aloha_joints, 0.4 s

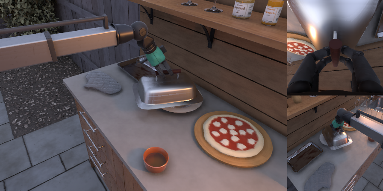R joints -38 170 198 -9 -59 -72, 842 566 178, 49 20 -85, -38 93 0, 0, tips 19 -5 144, 18 4 143, -18 16 147, -18 -15 146. Torso joints 968. Camera 871 -267 656, -13 80 -59, 99 16 0
[-0.656, 0.170, 0.198, -0.160, -1.037, -1.255, 0.00, 0.019, -0.005, 0.144, 0.018, 0.004, 0.143, -0.018, 0.016, 0.147, -0.018, -0.015, 0.146, 0.968]

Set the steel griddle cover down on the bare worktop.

[-0.700, 0.151, 0.179, -0.352, -1.130, -0.867, 0.00, 0.018, 0.014, 0.132, 0.018, -0.021, 0.126, -0.018, -0.023, 0.123, -0.018, 0.020, 0.126, 0.968]
